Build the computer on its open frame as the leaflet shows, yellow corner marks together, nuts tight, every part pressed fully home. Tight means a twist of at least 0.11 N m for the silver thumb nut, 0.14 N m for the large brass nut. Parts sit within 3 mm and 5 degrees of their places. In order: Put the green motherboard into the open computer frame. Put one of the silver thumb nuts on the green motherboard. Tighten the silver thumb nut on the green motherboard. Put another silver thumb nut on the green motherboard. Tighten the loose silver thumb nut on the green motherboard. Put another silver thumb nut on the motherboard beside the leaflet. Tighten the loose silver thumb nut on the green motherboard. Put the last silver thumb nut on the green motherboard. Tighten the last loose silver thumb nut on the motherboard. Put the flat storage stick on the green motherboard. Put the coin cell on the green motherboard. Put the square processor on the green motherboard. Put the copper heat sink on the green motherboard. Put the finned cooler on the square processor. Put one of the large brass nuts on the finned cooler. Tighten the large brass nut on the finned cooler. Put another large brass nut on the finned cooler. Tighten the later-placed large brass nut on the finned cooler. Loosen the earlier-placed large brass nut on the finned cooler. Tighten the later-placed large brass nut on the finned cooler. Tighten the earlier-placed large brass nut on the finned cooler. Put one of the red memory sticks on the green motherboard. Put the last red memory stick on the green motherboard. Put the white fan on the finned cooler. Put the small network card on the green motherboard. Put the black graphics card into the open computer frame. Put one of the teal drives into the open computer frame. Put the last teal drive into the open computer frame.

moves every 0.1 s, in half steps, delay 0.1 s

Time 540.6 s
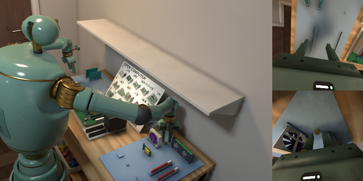C532 R571733497505595468598502519028e525659458 L413707625517598512560499420059e331664605

R499510503
hold
hold
hold
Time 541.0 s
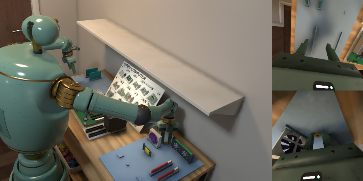C532 R571735497505595468598502519028e524660459 L412707625517598512560499420059e331664605

hold
hold
R501500497
hold
hold
R499498498
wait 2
R500500500500500500472
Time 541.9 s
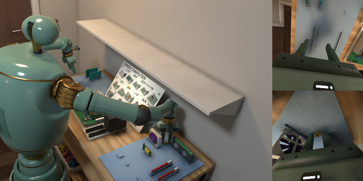C532 R571735496505595468598502519028e524660459 L412707625517598512560499420059e331664605

hold
hold
hold
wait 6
R499456498
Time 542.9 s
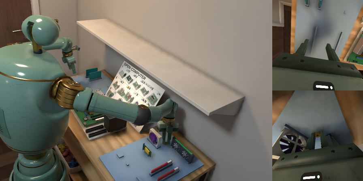C532 R571735496505595468598502519018e524660459 L412707625517598512560499420059e331664605

R499418496
R499418496
R499438498
R502446499498500501500
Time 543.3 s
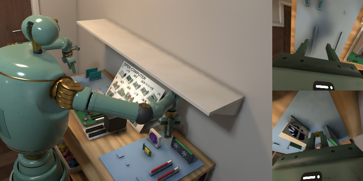C532 R571721496505595468598501519018e526654455 L412707625517598512560499420059e331664605

R496446501
R469456519500508500500
R441468541500518500500
R427474550499522503500
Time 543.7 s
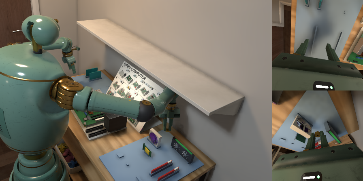C532 R567711499504595468599501515018e526649453 L412707625517598512560499420059e331664605

R425474554499520503500
R423476554501520502500
R423476556501522502500
R426476557501522502500
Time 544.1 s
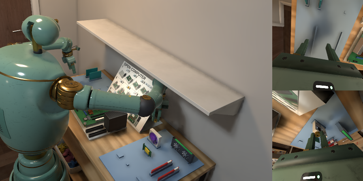C532 R551705510499595468600501500018e527646458 L412707625517598512560499420059e331664605

R428476557500520500500
R428482557501520502500
R429492559501520502500
R427498559500518500500
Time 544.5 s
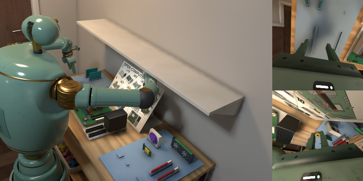C532 R535701523493595468599502484018e526642466 L412707625517598512560500420059e331664605

R427498559500518500500
R427496559501518502500
R427494559501518502500
R432496557500518500500
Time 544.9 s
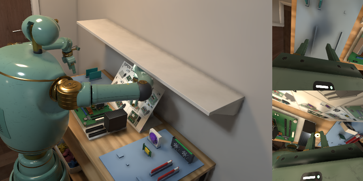C532 R519701536489594469596501470018e524640478 L413707625517598512560500420059e331664605

R500498500500500500500
hold
hold
hold
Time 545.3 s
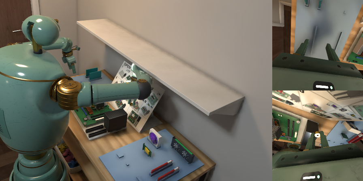C532 R517701536489594468595501470018e523639481 L413707624517598512560500420059e331664605

hold
R490514506
R477528513
R467528524
R461516537
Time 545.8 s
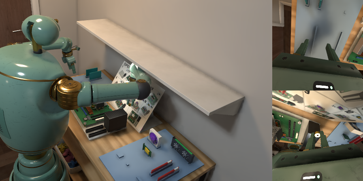C532 R515704538489594468595501470018e522641483 L412707625517598512560499420059e331664605

R455514544
R454512546
R455512544
R454512542502502499500
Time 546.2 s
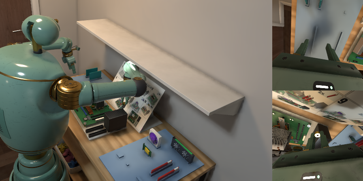C532 R506708547489594468595501470018e518643492 L412707625517598512560499420059e331664605

R454512540502508499500
R451514539502516499500
R451514539502520499500
R451512539503518501500
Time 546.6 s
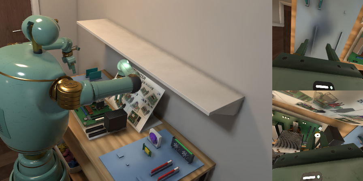C532 R495711556487594469593501464018e512645502 L412707625517598512560500420059e331664605

R451512539503518501500
R452514536502518499500
R463518526502512499500
R474522515
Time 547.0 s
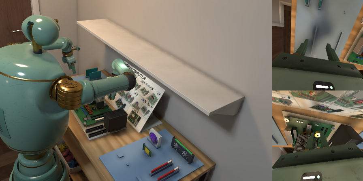C532 R484714565483595472587501451018e505647509 L412707625517598512560500420059e331664605

R478522509
R480520508
R484516509
R490510506
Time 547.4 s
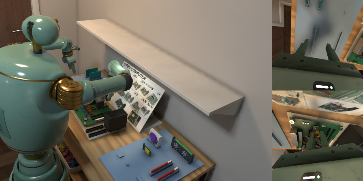C532 R479719567482595473586502450018e502651512 L413707625517598512560499420059e331664605

R494504502
hold
hold
hold
hold
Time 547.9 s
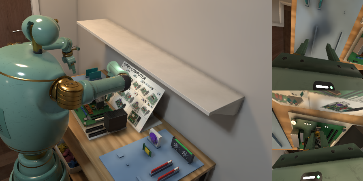C532 R478721568482595473586502450018e501652513 L412707625517598512560499420059e331664605

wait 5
R501500497
hold
hold
R497498499
hold
R499502498
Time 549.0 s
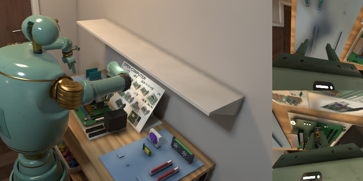C532 R478721568482595473586502450018e501652513 L412707625517598512560499420059e331664605

R501506497
R503508497
R501506497
hold
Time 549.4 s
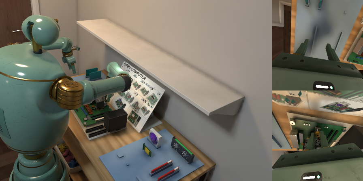C532 R478722568482595473586502450018e501652513 L412707625517598512560499420059e331664605

R500500500
hold
hold
R499502498
R501506497
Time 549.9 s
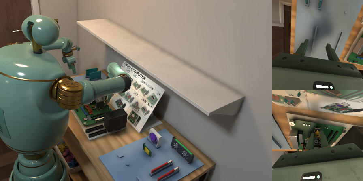C532 R478723568482595473586502450018e501653513 L412707625517598512560499420059e331664605

R501508497
R500506500
hold
R501502497
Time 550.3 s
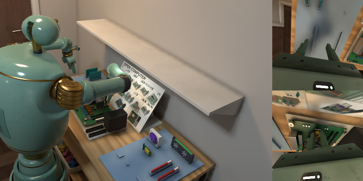C532 R478724568482595473586502450018e501654513 L412707625517598512560499420059e331664605

hold
hold
R499502498
R499504498
R499506498
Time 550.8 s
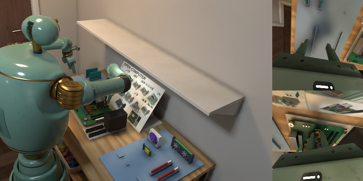C532 R478725568482595473586502450018e501654513 L412707625517598512560499420059e331664605

R499506498
hold
R501502497
hold
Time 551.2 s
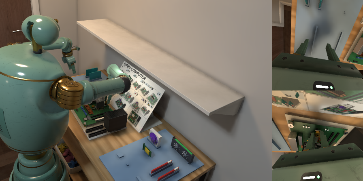C532 R478725568482595473586502450018e500655513 L412707625517598512560499420059e331664605

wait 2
R501504497
R499506498
hold
R499506498500506500500
R499506498500516500500
R501506497500524500500
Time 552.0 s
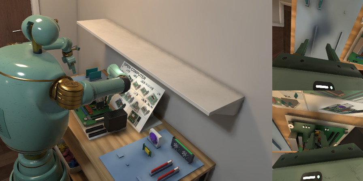C532 R478725568481595474585502447018e500655513 L412707625517598512560499420059e331664605

R501506497500530500500
R501506497500534500500
R501506497500536500500
R501506497498534501500
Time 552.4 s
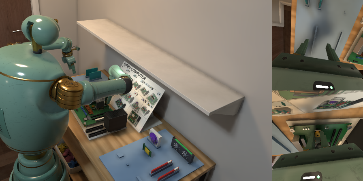C532 R478725568476595479570502429018e503654511 L412707625517598512560499420059e331664605

R502506499498534501500
R502506499499534498500
R502506499499534498500
R502506499500534500500
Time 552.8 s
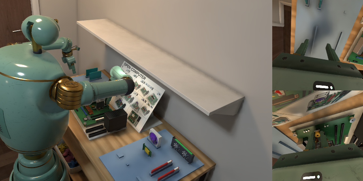C532 R477726568471595485550502413018e505654508 L412707625517598512560499420059e331664605

R501506497500534500500
R501506497499536498500
R501506497499534498500
R501506497500526500500
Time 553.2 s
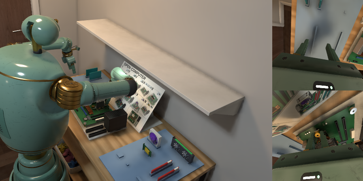C532 R477726568468595494525502403018e509653505 L412707625517598512560499420059e331664605

R501506497500520500500
hold
hold
hold
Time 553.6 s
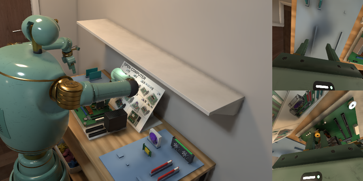C532 R477726568467594498514503401018e510652503 L412707625517598512560499420059e331664605

R501506497497502499514
R501506497497502499506
hold
hold
hold
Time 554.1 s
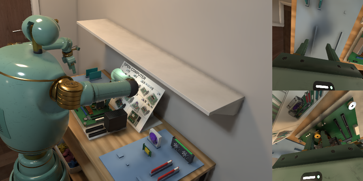C532 R477726567467595497513501401024e510653503 L413707625517598512560499420059e331664605

hold
R500500500500496500500
R499498498502490499500
R499498498502482499500
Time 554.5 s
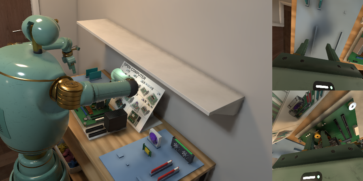C532 R477726567468595496515501401024e510653503 L412707625517598512560499420059e331664605

R500500500500474500500
R498500501498472501500
R498498501500472500500
R500498500500470500500
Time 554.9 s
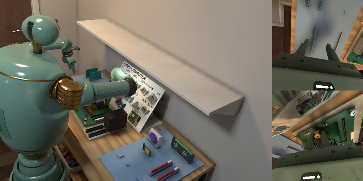C532 R477726567469595490534502406024e508653505 L412707625517598512560499420059e331664605

R499500498500470500500
R500500500500474500500
R500500500500480500500
R499498498500486500500
